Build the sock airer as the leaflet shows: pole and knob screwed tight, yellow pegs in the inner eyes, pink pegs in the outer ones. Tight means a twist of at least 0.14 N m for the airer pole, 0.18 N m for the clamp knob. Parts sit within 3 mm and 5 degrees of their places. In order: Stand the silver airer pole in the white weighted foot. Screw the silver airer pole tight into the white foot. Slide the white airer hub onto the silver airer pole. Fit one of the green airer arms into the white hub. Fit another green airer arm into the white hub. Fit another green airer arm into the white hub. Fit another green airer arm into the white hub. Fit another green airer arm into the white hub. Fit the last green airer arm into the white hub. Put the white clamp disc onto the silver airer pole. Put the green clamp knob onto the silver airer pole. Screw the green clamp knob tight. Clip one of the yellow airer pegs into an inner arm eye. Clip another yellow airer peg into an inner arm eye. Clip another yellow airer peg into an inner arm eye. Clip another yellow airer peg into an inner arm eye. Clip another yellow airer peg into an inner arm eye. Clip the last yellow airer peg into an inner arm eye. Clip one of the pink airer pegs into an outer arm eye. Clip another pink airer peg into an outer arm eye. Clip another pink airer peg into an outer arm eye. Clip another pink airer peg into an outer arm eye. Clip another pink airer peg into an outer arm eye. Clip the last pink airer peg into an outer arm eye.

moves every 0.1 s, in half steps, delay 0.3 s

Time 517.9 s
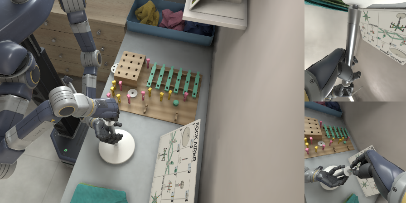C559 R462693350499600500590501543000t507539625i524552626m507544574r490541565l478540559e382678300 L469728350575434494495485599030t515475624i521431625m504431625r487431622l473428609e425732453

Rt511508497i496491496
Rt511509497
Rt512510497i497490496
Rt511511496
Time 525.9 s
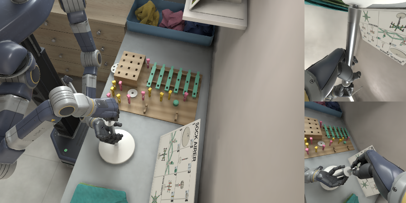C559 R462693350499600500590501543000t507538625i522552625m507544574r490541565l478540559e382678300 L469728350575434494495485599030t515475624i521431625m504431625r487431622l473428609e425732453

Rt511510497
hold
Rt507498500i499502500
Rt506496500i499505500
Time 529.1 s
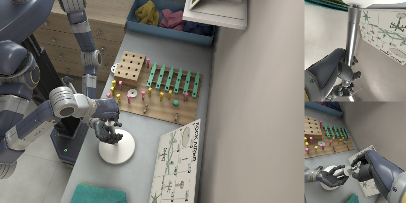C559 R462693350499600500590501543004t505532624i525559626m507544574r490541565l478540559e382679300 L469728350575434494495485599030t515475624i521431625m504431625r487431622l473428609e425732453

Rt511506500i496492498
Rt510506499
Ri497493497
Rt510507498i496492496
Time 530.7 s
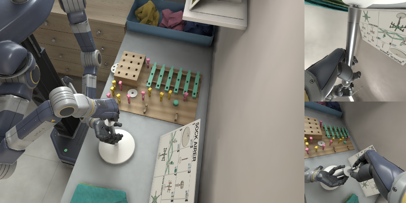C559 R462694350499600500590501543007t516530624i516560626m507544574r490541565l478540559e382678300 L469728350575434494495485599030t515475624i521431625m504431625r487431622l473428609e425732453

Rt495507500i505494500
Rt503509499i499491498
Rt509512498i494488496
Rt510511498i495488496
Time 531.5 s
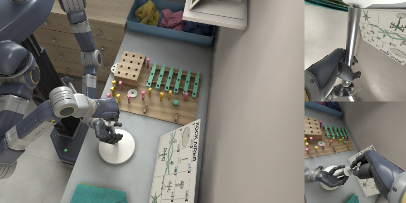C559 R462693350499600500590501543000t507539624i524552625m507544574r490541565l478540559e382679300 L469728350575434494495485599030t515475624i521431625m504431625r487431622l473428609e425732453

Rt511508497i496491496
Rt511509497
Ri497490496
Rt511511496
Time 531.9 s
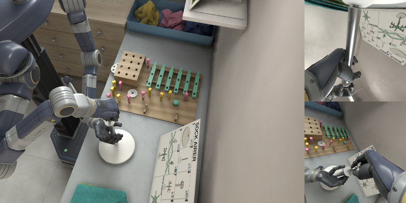C559 R462693350499600500590501543000t508538624i522553625m507544574r490541565l478540559e382678300 L469728350575434494495485599030t515475624i521431625m504431625r487431622l473428609e425732453

hold
Rt506497500i499504500
Rt505494500i499506500
Rt502495500
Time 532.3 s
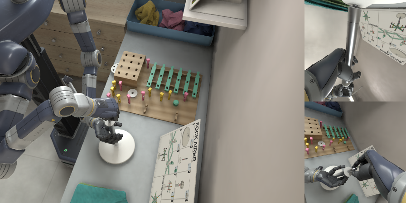C559 R462693350499600500590501543000t511535624i517555626m507544574r490541565l478540559e382678300 L469728350575434494495485599030t515475624i521431625m504431625r487431622l473428609e425732453

Rt495497500i504503500
Rt490502500i509499500
Rt489505500i511495500
Rt493507500i507494500
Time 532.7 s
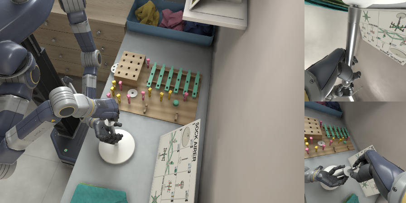C559 R462694350499600500590501543007t516530624i516560626m507544574r490541565l478540559e382678300 L469728350575434494495485599030t515475624i521431625m504431625r487431622l473428609e425732453

Rt500508500i501492499
Rt507510499i496489497
Rt510511498i494488496
Rt510506499i495492497
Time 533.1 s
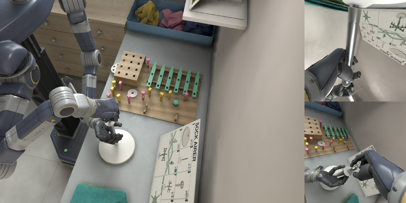C559 R462693350499600500590501543000t504535624i527556626m507544574r490541565l478540559e382679300 L469728350575434494495485599030t515475624i521431625m504431625r487431622l473428609e425732453

hold
Rt510507499i497493497
Rt510508498i497492497
Rt511508497i497492496
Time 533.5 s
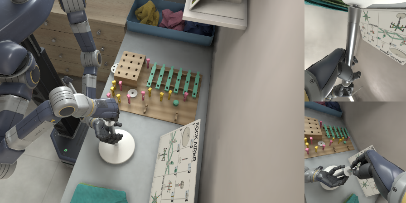C559 R462693350499600500590501543000t507539624i523552625m507544574r490541565l478540559e382678300 L469728350575434494495485599030t515475624i521431625m504431625r487431622l473428609e425732453

Rt512509497i497491496
Rt511510497i497490496
Rt511511496
hold
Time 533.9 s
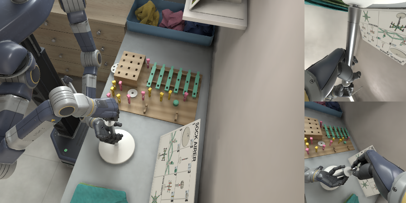C559 R462693350499600500590501543000t508537624i520554626m507544574r490541565l478540559e382678300 L469728350575434494495485599030t515475624i521431625m504431625r487431622l473428609e425732453

Rt506498500i499502500
Rt504495500i499505500
Rt503494500i499506500
Rt498496500i503504500
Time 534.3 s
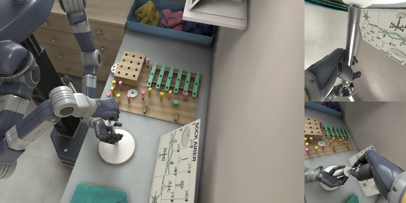C559 R462693350499600500590501543000t513535624i516555626m507544574r490541565l478540559e382678300 L469728350575434494495485599030t515475624i521431625m504431625r487431622l473428609e425732453

Rt492500500i507500500
Rt488504500i510496500
Rt490506500i509494500
Rt497507500i504493499
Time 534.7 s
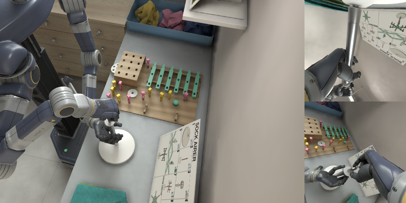C559 R462694350499600500590501543008t514529624i517561626m507544574r490541565l478540559e382679300 L469728350575434494495485599030t515475624i521431625m504431625r487431622l473428609e425732453

Rt505510500i498491498
Rt509512498i494488496
Rt511507499i495491497
Ri496493498
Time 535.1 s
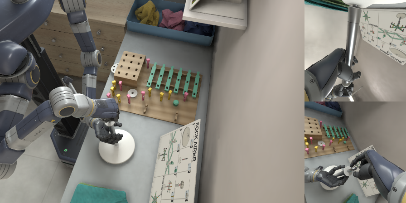C559 R462693350499600500590501543000t504536625i527554625m507544574r490541565l478540559e382679300 L469728350575434494495485599030t515475624i521431625m504431625r487431622l473428609e425732453

Ri497493497
Rt510507498i497492497
Rt511508497i497492496
Rt511509497i497492496
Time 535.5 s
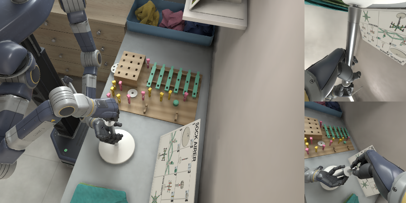C559 R462693350499600500590501543000t507538625i523552626m507544574r490541565l478540559e382678300 L469728350575434494495485599030t515475624i521431625m504431625r487431622l473428609e425732453

Rt511510497i497491496
Ri497490496
Rt510511496
Rt507498500i498502500
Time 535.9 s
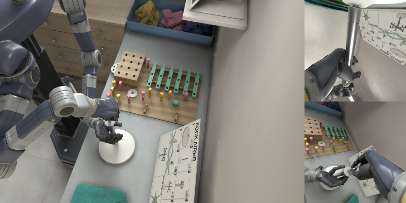C559 R462693350499600500590501543000t509537624i520554626m507544574r490541565l478540559e382678300 L469728350575434494495485599030t515475624i521431625m504431625r487431622l473428609e425732453

Rt505496500i499505500
Rt504495500i499506500
Rt500496500i501504500
Rt494498500i505501500
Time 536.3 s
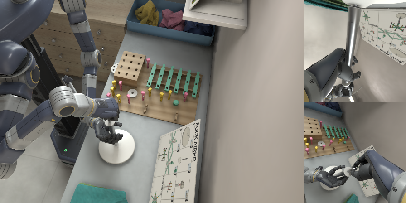C559 R462693350499600500590501543002t514534625i516556626m507544574r490541565l478540559e382678300 L469728350575434494495485599030t515475624i521431625m504431625r487431622l473428609e425732453

Rt489502500i509498500
Rt489505500i510495500
Rt494507500i506494500
Rt502509500i500492499
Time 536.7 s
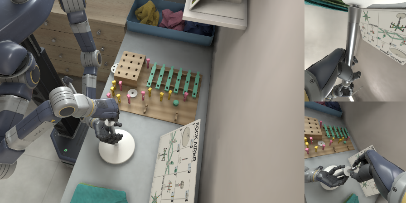C559 R462694350499600500590501543008t512530625i519561626m507544574r490541565l478540559e382679300 L469728350575434494495485599030t515475624i521431625m504431625r487431622l473428609e425732453

Rt508511499i495489497
Rt510512498i494488496
Rt510506499i496492497
Ri497493497
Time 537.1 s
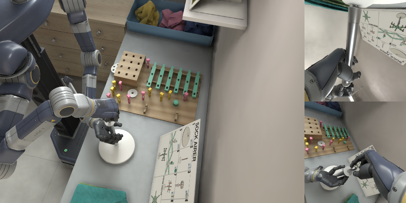C559 R462693350499600500590501543000t506538625i526553625m507544574r490541565l478540559e382679300 L469728350575434494495485599030t515475624i521431625m504431625r487431622l473428609e425732453

Rt510507498
Rt511508497i497492496
Ri497491496
Rt511509497i497491496
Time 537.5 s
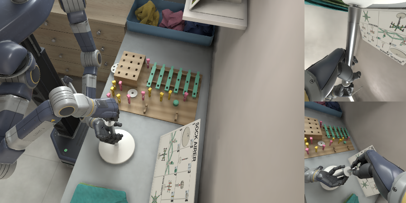C559 R462693350499600500590501543000t507538625i523553626m507544574r490541565l478540559e382678300 L469728350575434494495485599030t515475624i521431625m504431625r487431622l473428609e425732453

Rt511510497i497490496
Rt510511496
Rt510512496
Rt505497500i499503500
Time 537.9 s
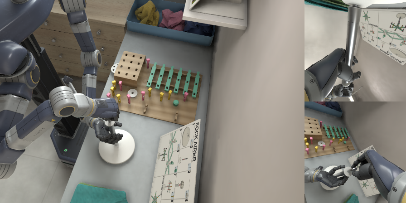C559 R462693350499600500590501543000t509536624i520554626m507544574r490541565l478540559e382678300 L469728350575434494495485599030t515475624i521431625m504431625r487431622l473428609e425732453

Rt504494500i499506500
Ri499506500
R499504502t497497500i503503500
Rt491501500i508499500
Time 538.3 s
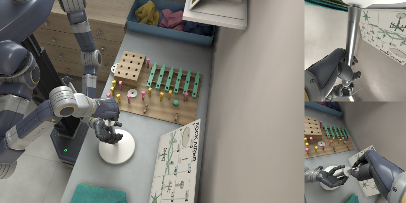C559 R462693350499600500590501543002t514534624i516557626m507544574r490541565l478540559e382678300 L469728350575434494495485599030t515475624i521431625m504431625r487431622l473428609e425732453

Rt488505500i511496500
Rt491506500i508494500
Rt498508500i502493499
Rt506510499i496490498
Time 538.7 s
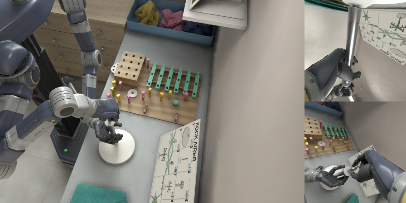C559 R462694350499600500590501543007t510530624i522560626m507544574r490541565l478540559e382679300 L469728350575434494495485599030t515475624i521431625m504431625r487431622l473428609e425732453

Rt510512498i494488496
Rt511506499i496492498
Rt510506499
Ri497493497
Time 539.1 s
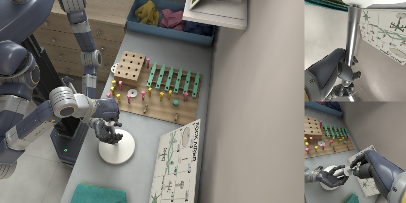C559 R462694350499600500590501543000t506539624i525552625m507544574r490541565l478540559e382679300 L469728350575434494495485599030t515475624i521431625m504431625r487431622l473428609e425732453

Rt510507498i496492496
Rt511508497
Ri497491496
Rt511510497
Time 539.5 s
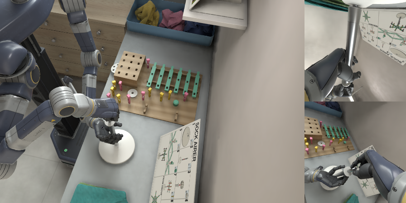C559 R462693350499600500590501543000t507538625i522552626m507544574r490541565l478540559e382678300 L469728350575434494495485599030t515475624i521431625m504431625r487431622l473428609e425732453

Ri498490496
Rt510512496
Rt507498500i498503500
Rt506495500i499505500
